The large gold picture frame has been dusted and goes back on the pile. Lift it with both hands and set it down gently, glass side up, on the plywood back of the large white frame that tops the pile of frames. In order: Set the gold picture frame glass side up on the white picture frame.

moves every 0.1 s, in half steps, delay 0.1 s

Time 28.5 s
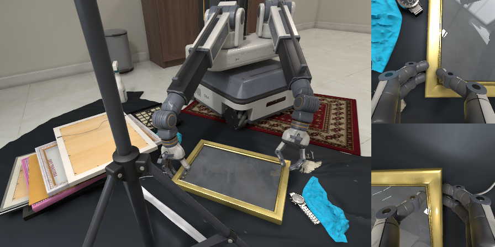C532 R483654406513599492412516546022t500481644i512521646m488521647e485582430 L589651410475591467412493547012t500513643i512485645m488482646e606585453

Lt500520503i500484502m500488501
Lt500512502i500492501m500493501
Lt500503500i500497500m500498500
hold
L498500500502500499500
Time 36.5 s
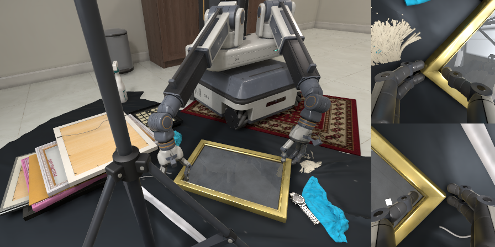C532 R482654398518597482406511467048t500466645i512531647m488532646e482583428 L594652420466592480413461469028t500523645i512477647m488478647e615585454

Ri500495500
Rt500502500i500495500m500495500 Lt500499500i500501500m500501500
Rt500499500i500495500m500495500 Lt500498499i500504499m500503499
Ri500495500m500495500 Lt500497498i500505498m500504498
Ri500495500m500495500
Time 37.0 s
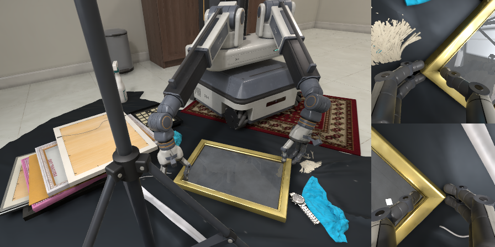C532 R482654398518597483406511467039t500468645i512524647m488526647e482583429 L594652420466592480413461469024t500520645i512478647m488480647e615585454

R500500500i500495500m500495500 Lt500496499i500505499m500505499
Ri500495500m500495500 Lt500495499
Ri500495500m500500501 Lt500496499m500505499
Ri500495500m500501500
Ri500495500
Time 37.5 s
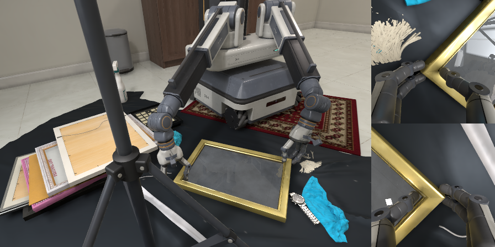C532 R482654398518597482406511467035t500468645i512518647m488522647e482583429 L594652420466592480413461469023t500519645i512478647m488480647e615585454

Ri500499500m500498499
Rt500504500i500497499m500495499
R502500500t500507499i500495498m500493498
R504500501 L498498500
Rt500507499m500493499 L496498499
R506500501
Ri500494498 L494498499t500496499i500505499m500506498
R506500500 Li500506498m500507498
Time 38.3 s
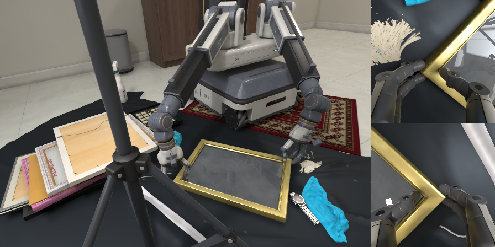C532 R482654399518597482406511467032t500470645i512517647m488522647e482583429 L593652420466592480413461469023t500519645i512478647m488480647e615585454

Lt500496499
Li500507498m500508498
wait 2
R510500501 L492498500
R512500501t500504499m500491497 L488498499
R512500501i500492497m500492497
Lt500496499i500507498m500508498
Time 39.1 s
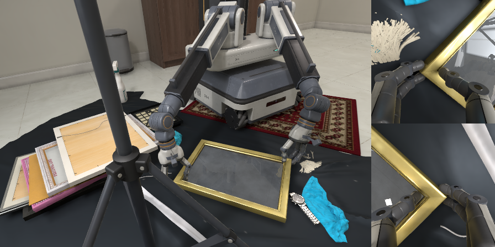C532 R483654399517597482406510467032t500472645i512518647m488524647e483583429 L593652419466592480413461469023t500517645i512477647m488478647e614585454

Lm500508498
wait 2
R512498501 L490500499
R514498501 L486498499
R514494501i500492498 L486494499t500498499
R512488501t500501500 L488490499
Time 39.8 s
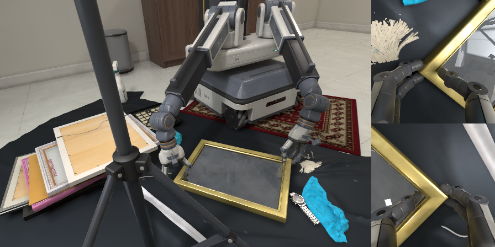C532 R483654399517597482406510467033t500473644i512520647m488526647e484583429 L593652419467592480413462469023t500515644i512474647m488476648e614585454

R510482501 L490484499
R510478502t500502500 L490478498
R510474502 L490472498
R510474502 L492472498
R508480500 L492480498
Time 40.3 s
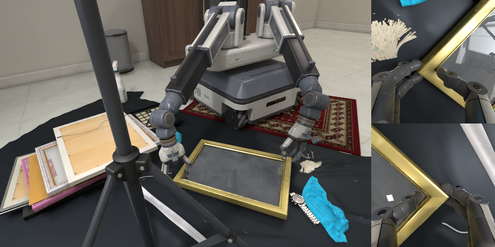C532 R484650399517597482406510467032t500475644i512522648m488527648e484579429 L592648420466592480413461469023t500514643i512473648m488475648e614581454

R508488500
L490492498
hold
hold
hold
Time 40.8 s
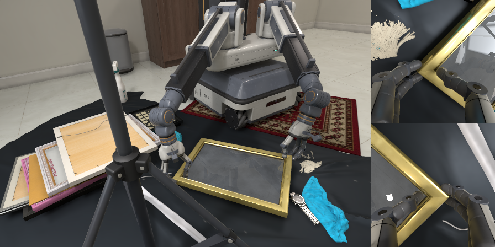C532 R484649399517597482406511467032t500475644i512522648m488527648e484579429 L592647420466592480413461469023t500514643i512473648m488475648e614581454

hold
hold
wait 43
R512488503500498500500t500502499i500488496m500487497 L490490498t500498499i500513497m500512496
R514484503497498503500t500507498i500484495m500483496 L488486497t500494497i500516496m500516495
R512484501497500503500t500509497i500482494m500481495 L488482497t500492496i500518495m500518494
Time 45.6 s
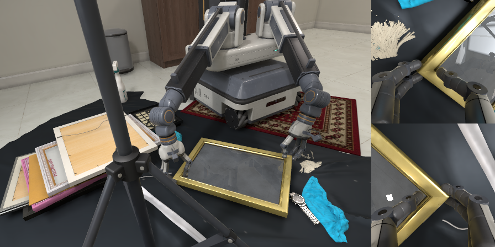C532 R484648399516597482406509466031t500476644i512522648m488527648e485578430 L592647419466592480413462469022t500512643i512472648m488475648e614580454

R512484501500500502500 L488482497t500493497i500519495
R512484501i500481493m500480494 L488482497t500496499
R512484501t500505499 L488484497
L488486497
hold
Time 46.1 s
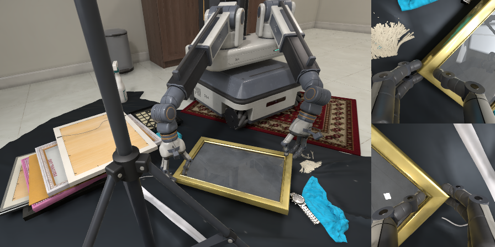C532 R484646399514597481406507467029t500478643i512522648m488527648e486576430 L592645419467592480413462469017t500508641i512473648m488476648e613578454

hold
Rt500504499
R512492503
R512490503500500500500i500482493 L486490497500500498500
R512488501500500502500t500503499 L486488497501500496500
R512488501 L486486497501500496500
R512488503 L488486497501502496500
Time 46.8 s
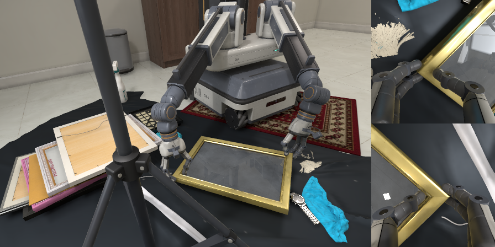C532 R484645399514597481406507467029t500478643i512522648m488527648e486576430 L592644419469593481412464468016t500508641i512473648m488476648e612577454

R512488503498500500500t500504499i500481493
hold
Rt500505499m500480494 L488492499500500502500
hold
R512490503 L488488497
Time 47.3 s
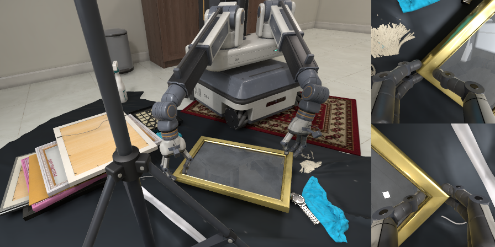C532 R484645399513597480406506467029t500478643i512522648m488527648e487575431 L592643419471594482411467468016t500507641i512473648m488476648e611576453

R512470503 L488468497
R510444502t500504499 L488444497
R510418502 L486418499
R504404507 L482404499500502502500
R492400516500502500500 L468398502500504502500
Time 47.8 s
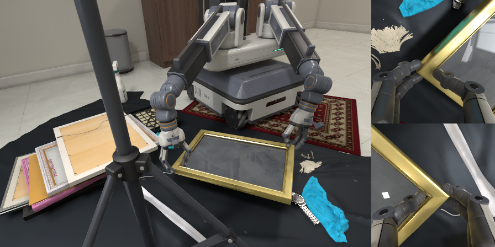C532 R484633399513597480406506466029t500478643i512522648m488527648e487567432 L592631419471594482411467468016t500507641i512473648m488476648e611568454

R475410527502504499500 L455406505500506502500
R452438542502508499500 L434436510500508502500
R434468556500510498500 L416466514500510502500
R425486561500512498500 L407484518501512502500
R424490563502512500500 L405488517501512502500
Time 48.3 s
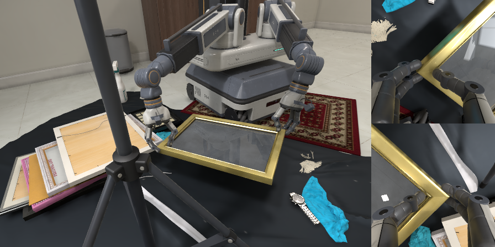C532 R467618410512597480404507474029t500478643i512522648m488527648e474552442 L577616423471594485409468475016t500507641i512473648m488476648e598553456

R424492563502510500500t500503499 L403490517501512504500
R424494563502510500500 L402492519499512504500t500499500
R425494561502512499500t500505498i500483494m500482494 L402492519500512502500
R424494563500512498500m500481494 L402492519501512502500
R424494563500512500500i500482494 L401492518501512504500
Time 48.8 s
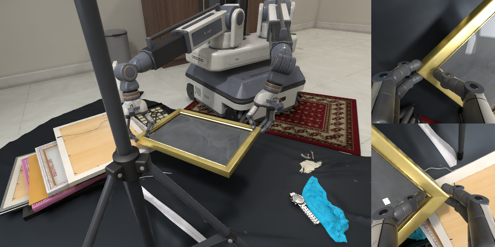C532 R444618427510598480402507484029t500479643i512522648m488527648e456552456 L554616428469595489407468484016t500507641i512473648m488476648e580553458

R424494563502512500500 L400492520501512504500
R425492561502510500500t500505499 L398492520501512502500
R424492563502510499500 L398492520500512502500
R424494563502512499500 L398494520499512504500
R424494563502512500500 L396494521501512504500
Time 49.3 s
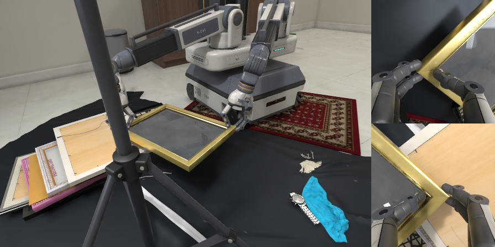C532 R422618444508598481400507494029t500479643i512522648m488527648e437552469 L531616433468595493406468493016t500507641i512473648m488476648e561553459

R424492563500512500500 L396492521501512502500
R425492561500512500500 L395492523501512502500
R425492559502512500500i500482494m500481495 L395492523501512504500
R430492559502510500500 L398492522501512504500
R439492553502510500500 L406492520501512504500t500499499
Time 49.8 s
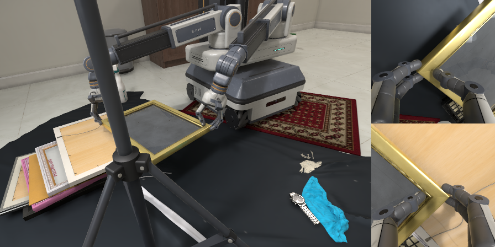C532 R399617461505598481400506505029t500479643i512522648m488527648e419552482 L507616438468595498405468503016t500507641i512473648m488476648e541553460

R449492545500508500500 L419494517501510502500
R463498534500506500500t500504499i500483494 L434496514501508502500
R474502522500504500500t500503499m500482495 L447500513
R491508510 L467506508499502504500m500517495
R504510501 L480508505
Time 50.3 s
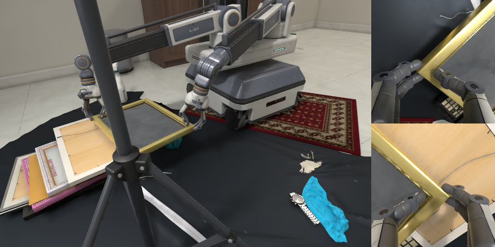C532 R388619469504598481401506510029t500479643i512522648m488527648e409553489 L495618441468595501406468508016t500508641i512473648m488476648e530554460

R509508498 L486506505
R509506496 L486504505
L486500505
hold
R511494497
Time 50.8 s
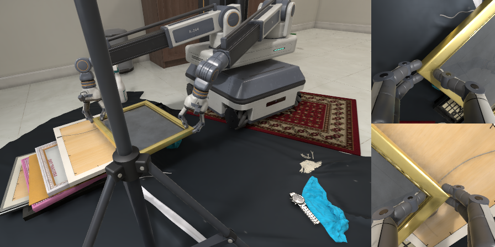C532 R388622470504598481401506510029t500479643i512522648m488527648e409555489 L494621441467595500406468508016t500508641i512473648m488476648e529557460

hold
R511494497500502498500
R506494501 L484492506500502506500
R500494508 L477492509502504509500
R493496519498504500500 L468492511501506513500
R489498526498506500500 L464494513502506517500
R486502530500506500500 L461496517501506519500t500497499
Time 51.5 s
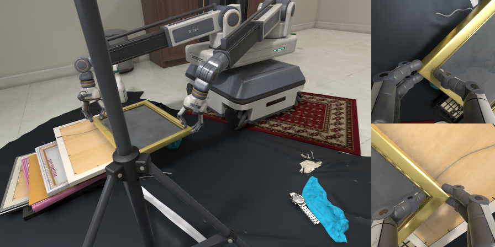C532 R386622472504598481401506512029t500479643i512522648m488527648e407556491 L492621442464593502407464510016t500508641i512473648m488476648e529558460

R486506530500506498500 L461500517501506519500
R490508522 L466502514502506515500
R497508514 L470504511501504511500t500501500i500517495
R505506505500502500500 L477504509i500516495m500515495
R509506498 L484504506t500502501
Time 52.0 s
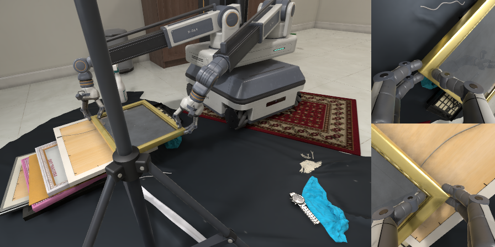C532 R381625480503598481402506517029t500479643i512522648m488527648e402558498 L486623444454589505412454513013t500506640i512474648m488477648e529562460

R512504495 L486502505
R512504495m500481494 L486502505t500499500i500517495m500516495
R512504495 L486502505
R510504494 L486502505t500499500
Rt500504499 Lt500501500i500516495m500515495
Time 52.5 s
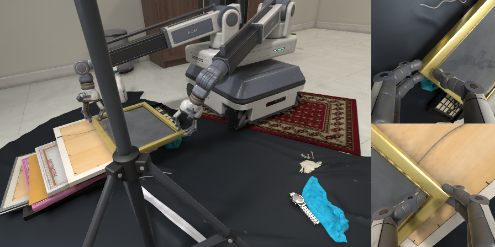C532 R380627480503598482402506518029t500479643i512522648m488527648e402560498 L485626445454589505413453514014t500507641i512474648m488477648e529565460

Li500515496
Rt500505498i500482494 Lt500502501m500514496
R512500493
Rm500481494 L488494507t500499499i500516495m500515495
R510500494t500505499 L488498505
R507498496 L491502504t500499499
R505498495 L493502504m500515495
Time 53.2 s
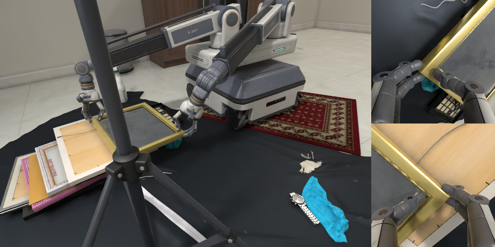C532 R380628480503598481402506517028t500478643i512522648m488527648e402561498 L486627444454588505413453514013t500507640i512475647m488479647e529566460

R505500497 L495502503t500499500i500515496
R503500497 L495504503i500515496
R502500499 L498504501
Rt500508498i500485495m500484496
hold
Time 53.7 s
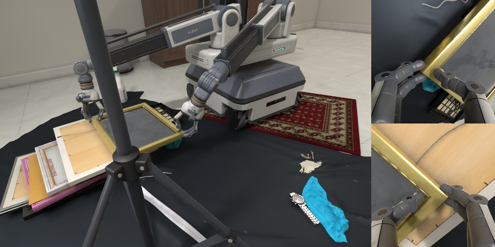C532 R380628481503598481402506517028t500476643i512520648m488524648e401561498 L487627444452588505413452514012t500509641i512478647m488481646e530567460

Lt500498499i500512496
hold
R505500497t500507498i500490497m500489497 Lt500499500i500511497m500510497
Rt500502499i500496499m500496499 Lt500503502i500507498m500505498
Rt500499500i500501500m500501500 Lt500513504i500499500m500497500
Rt500498500i500502500m500502500 Lt500519504i500494500m500491500
Rt500496501i500503500m500503500 Lt500519504i500493500m500490501
Rt500495501i500503500m500503500 Li500494500m500490500
Rt500491501i500511498m500506499 Lt500504500i500496500m500496500
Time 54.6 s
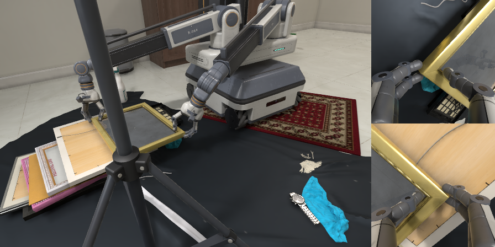C532 R380628480503598481402507517036t500473644i512524648m488529648e401561498 L486628445452588505413452514039t500528646i512472647m488473647e529567460

Rt500493501i500511498 Lt500501500m500499500
Ri500507498m500503498 Li500501500
Rt500498501i500501500m500500499 Li500501500
R500496500500500502500m500498500 L502496500
R500490500503502511500 L508486502
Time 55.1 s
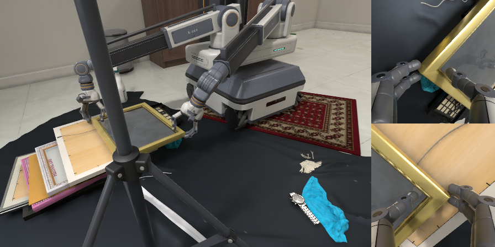C532 R380628480503598481402506517049t500466645i512532647m488532646e402561498 L486628445452588505413452514041t500529646i512471647m488472647e530567460

R502486500506504524500t500500501 L514472501
R504484501511506532500t500501501 L524454504
R506484501512506534500t500502500 L532440506
R512484493512506536500 L541426508
R520484485510504535500 L548422508
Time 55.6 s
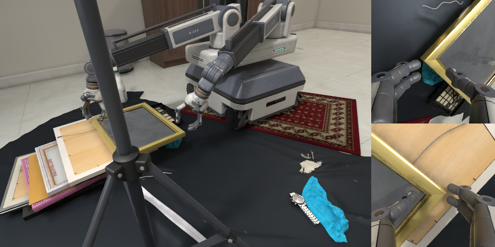C532 R380625480479597490404482521047t500467646i512531647m488531647e414559495 L491617446452588505413452514041t500529646i512471647m488472647e534560462

R536486464504494526500 L549426508
R547488444499480514500 L547438510
R555490427498474510500 L537456507
R561494421496474509500 L526472504
R561498421496474509500 L514486501
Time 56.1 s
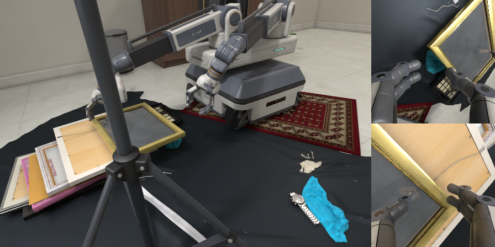C532 R391622467463592487407464508046t500468645i512531647m488531647e434559486 L503602448452588505413452513041t500529646i512471647m488472647e545545465

R554502427496476507500 L506494501
R536504441497480505500
R515504456497486505500
R497502470
R483500479
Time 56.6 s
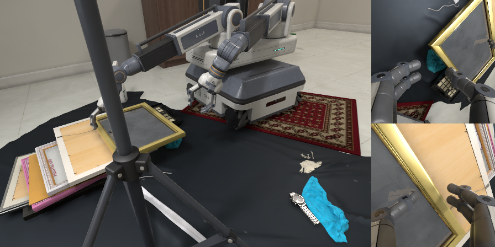C532 R400624450461589478409458493046t500468645i512531647m488531647e445561476 L504601448452588505413452513041t500529646i512471647m488472647e547544465

R468498481500498500500
R458498479
R454498478t500502500
R458498479
R472498487t500503500
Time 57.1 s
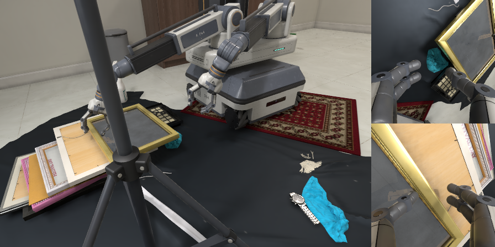C532 R391624445461589477409459492048t500466645i512531647m488531647e435561471 L504601448452588505413452513041t500529646i512471647m488472647e547544465

hold
hold
Rt500503500
R496500499t500504500
R487498495
R476498490497502503500
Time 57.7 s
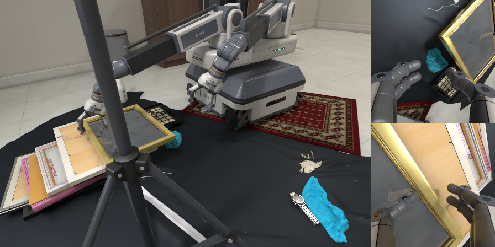C532 R389624444461589477409459492047t500467646i512531647m488531647e433561470 L504601448452588505413452513041t500529646i512471647m488472647e547544465

R464498487497502505500
R460498486497500505500t500504500
R461496484497500505500 L500498500
R467496485497502505500
R480496491t500502500
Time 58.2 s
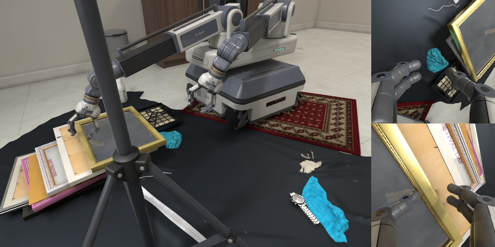C532 R380623440458587475411455494044t500469646i512531647m488531647e426563467 L504601448452588505413452513041t500529646i512471647m488472647e547544465

hold
Rt500501500
hold
R496498499
R484498496500500502500t500501499
R472496495497500503500
